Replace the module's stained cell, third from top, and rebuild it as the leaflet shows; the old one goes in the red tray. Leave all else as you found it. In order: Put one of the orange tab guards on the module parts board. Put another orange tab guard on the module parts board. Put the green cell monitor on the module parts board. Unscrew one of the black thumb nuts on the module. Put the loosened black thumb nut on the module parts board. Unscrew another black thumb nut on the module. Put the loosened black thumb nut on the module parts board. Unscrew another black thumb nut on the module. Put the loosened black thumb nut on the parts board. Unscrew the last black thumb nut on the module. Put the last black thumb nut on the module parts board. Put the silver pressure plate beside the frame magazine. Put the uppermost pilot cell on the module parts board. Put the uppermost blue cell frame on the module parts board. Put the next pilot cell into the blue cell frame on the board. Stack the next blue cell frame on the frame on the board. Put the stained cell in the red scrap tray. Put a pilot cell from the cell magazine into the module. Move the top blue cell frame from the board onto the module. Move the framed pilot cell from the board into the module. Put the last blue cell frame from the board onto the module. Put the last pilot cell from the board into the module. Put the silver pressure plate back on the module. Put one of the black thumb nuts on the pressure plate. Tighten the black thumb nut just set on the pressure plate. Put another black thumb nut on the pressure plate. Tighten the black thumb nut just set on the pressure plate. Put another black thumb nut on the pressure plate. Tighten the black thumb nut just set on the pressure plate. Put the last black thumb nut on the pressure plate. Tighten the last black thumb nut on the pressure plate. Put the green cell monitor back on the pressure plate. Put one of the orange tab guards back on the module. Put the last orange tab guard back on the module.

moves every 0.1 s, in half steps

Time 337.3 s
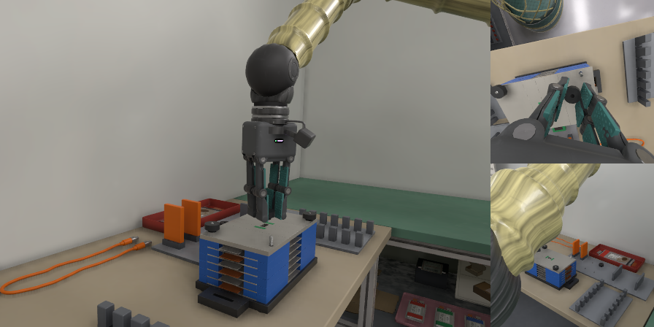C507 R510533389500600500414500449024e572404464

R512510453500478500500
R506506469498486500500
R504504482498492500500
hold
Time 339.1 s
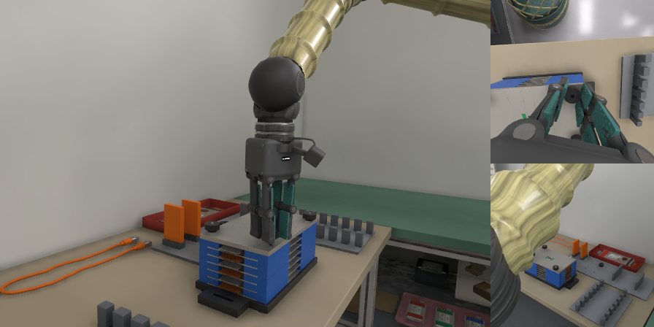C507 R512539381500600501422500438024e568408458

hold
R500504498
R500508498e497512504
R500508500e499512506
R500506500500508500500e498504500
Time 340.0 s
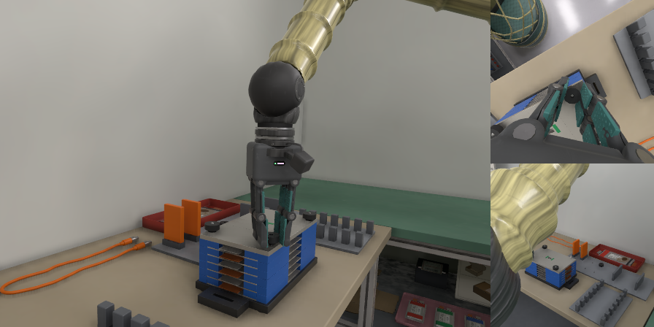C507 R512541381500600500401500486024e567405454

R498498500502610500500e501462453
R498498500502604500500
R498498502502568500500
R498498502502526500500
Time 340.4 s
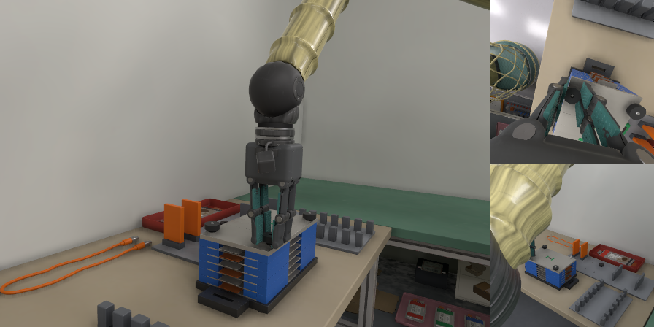C507 R512541381500600500415500553024e568398445

hold
hold
R500500500500500500500
hold
hold
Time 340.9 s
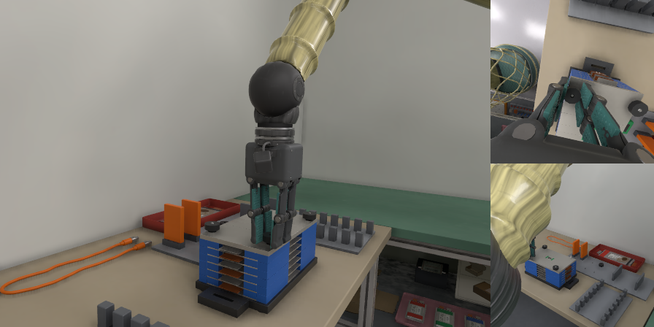C507 R512541381500600500417500555024e568398445

hold
R500500500500500500510
hold
hold
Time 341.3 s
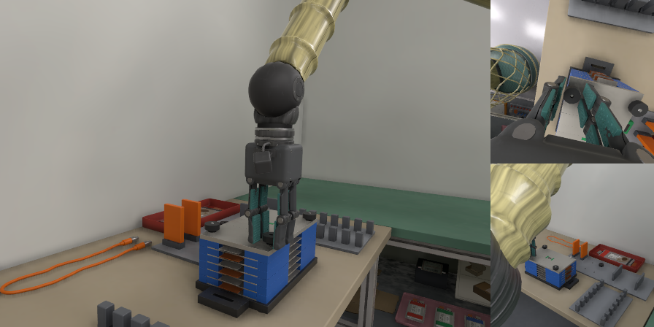C507 R512541381500600500417500555034e568398444

hold
R505498505
R521498519
R527498528
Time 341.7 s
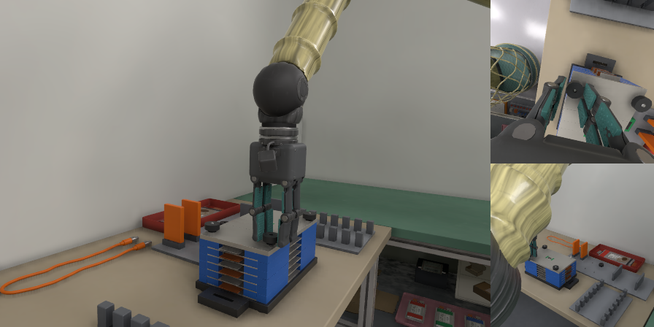C507 R515541384500600500417500555034e569397446

R511500525
R487500512
R475500485
R471502463
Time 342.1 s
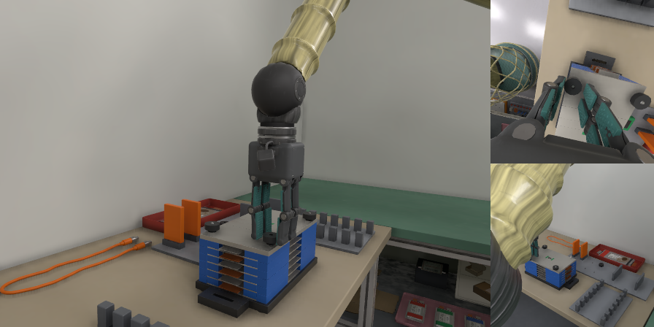C507 R513541384501600500416501555035e569397447

R466500456502500502500e484520470
R472500459e487516473
R493500472e494502478
R513500488e500492490
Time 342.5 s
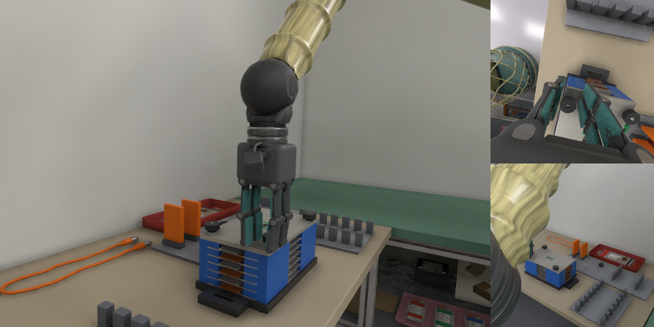C507 R509541377500600501417500555034e566400441

R526500513e509484508
R530500535
R534500542
R527498538
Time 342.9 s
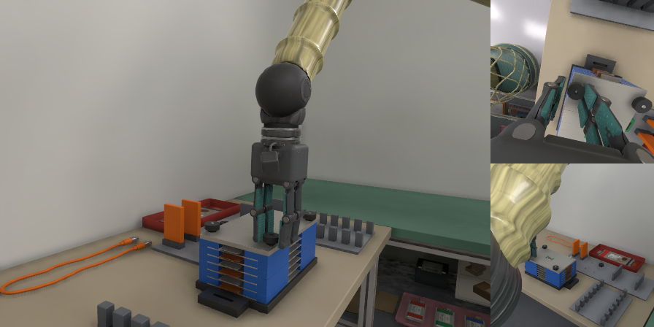C507 R514542382499600500416499555035e569396444

R509498528
R489498512
R474500487
R468502465
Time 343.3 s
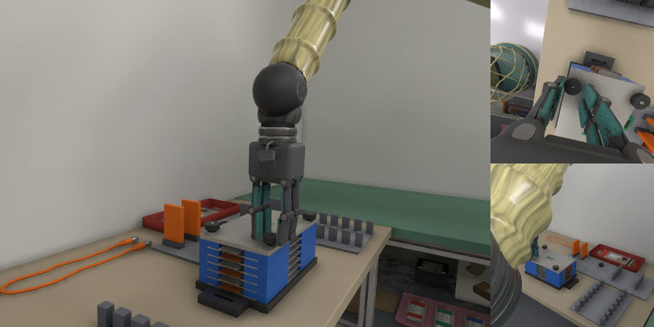C507 R514541385500600500416500555035e569397446

R466500458e482524476
R473500460e486518477
R493500472
R513500488
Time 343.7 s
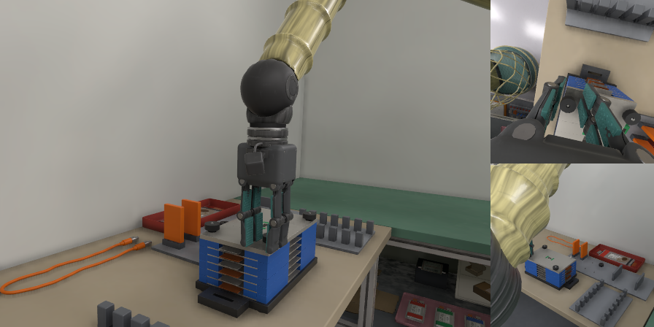C507 R510541377500600501416500555034e566400441

R526500511
R528498534
R534498542
R527498540
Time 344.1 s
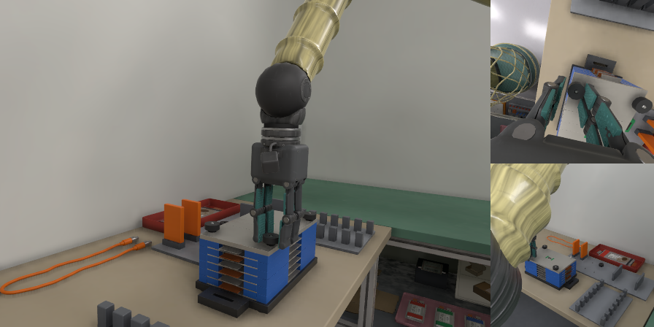C507 R515542384499600500416499555035e569396444

R508498530
R487500512
R475500485e490522500
R470502465e485524483
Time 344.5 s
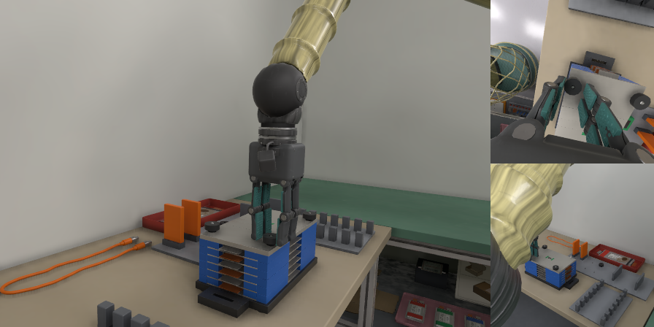C507 R514541385500600500416500555035e569397447

R466502458
R472500459
R492500470
R513500488
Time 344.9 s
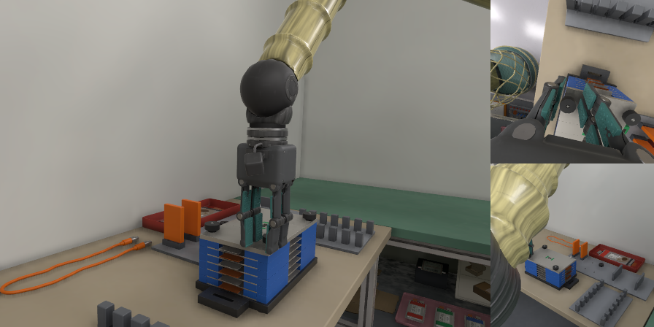C507 R510542376500600501416500555034e566400441

R526500513
R530498535
R534498542
R527498540e513490535
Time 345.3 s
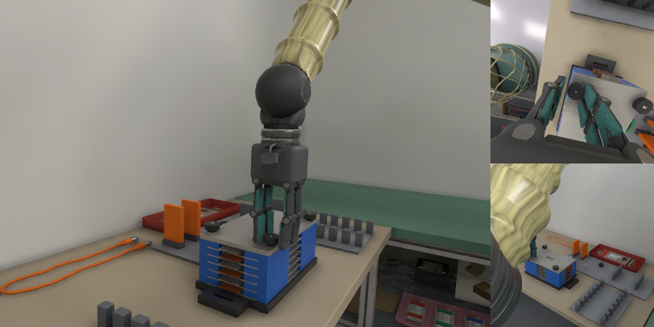C507 R514542382499600500416499555035e569396444

R508496530e508502532
R487498512e499510514
R475500485e489516492
R471502463e484518476
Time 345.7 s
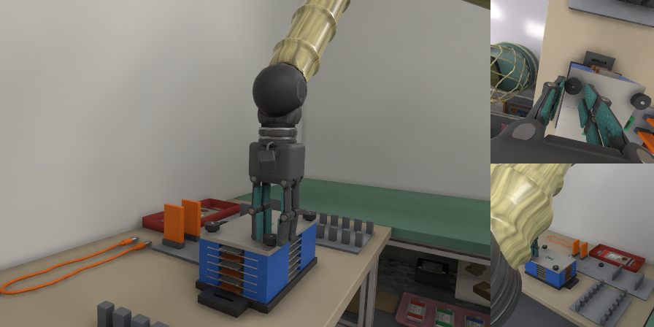C507 R514541385500600500416500555035e569397447

R466502456e484518468
R473502460e486514469
R493500472e493504476
R512500490e502490488
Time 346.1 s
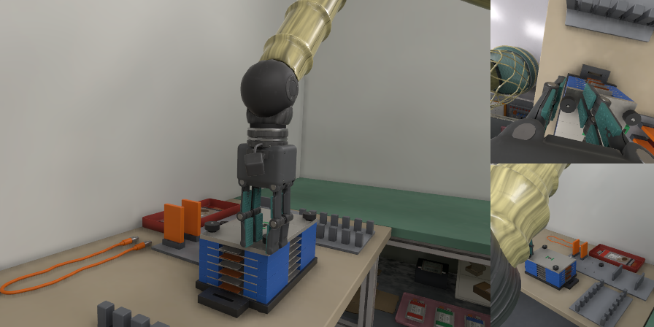C507 R510542377500600501416500555034e566400441

R526500513
R530498535
R532498541
R527498538
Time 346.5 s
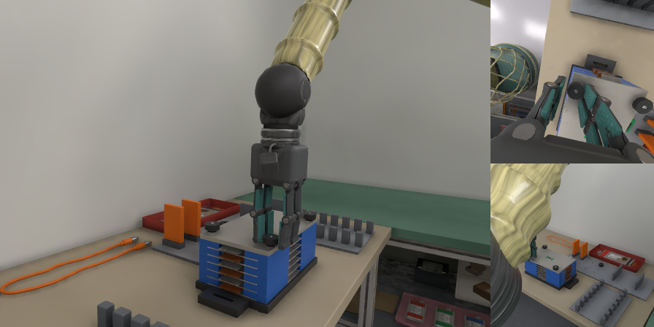C507 R515542384499600500416499555035e569396444

R509498528
R489498512
R474500487
R468502465e485524485
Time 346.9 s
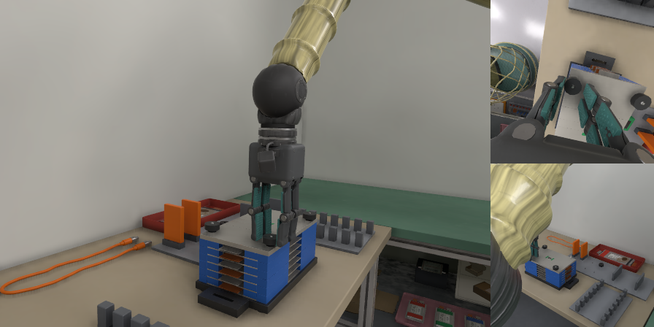C507 R513542384500600500416500555035e569397446

R466502456e482524476
R473500460e486516471
R493500472e495500476
R513500488
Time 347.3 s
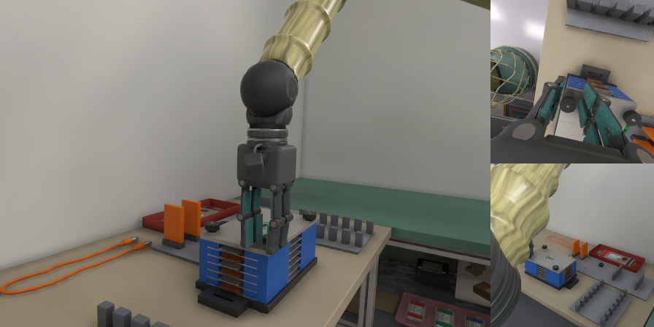C507 R510542377500600501416500555034e566400441

R526500513
R530500535
R534500542
R527498540
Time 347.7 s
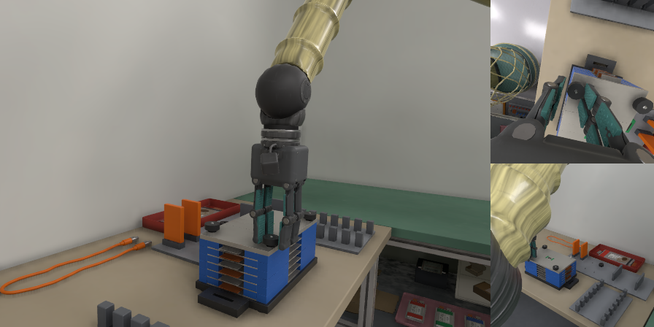C507 R515542384499600501416499555035e568396444

R508498530
R487498512
R475500485e490520500
R476502469e487520485
